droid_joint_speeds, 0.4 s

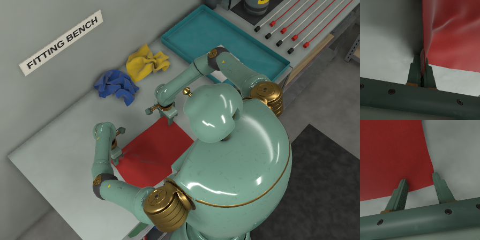R joints 77 25 -120 76 95 -58 -9, 494 -175 774, 0 1 -100, 100 -9 0, 47. L joints 57 13 -76 55 91 -101 -23, 506 140 783, -20 9 -98, -97 10 20, 2. Torso joints 401. Base. Camera -143 450 2330, 33 -37 -87, -74 -67 1

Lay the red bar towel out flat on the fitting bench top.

[0.00, 0.00, 0.00, 0.00, 0.00, 0.00, 0.00, 0.58, -0.02, 0.05, 0.01, 0.07, -0.14, 0.19, -0.06, 0.74, 0.000, 0.000, 0.000, 0.000]
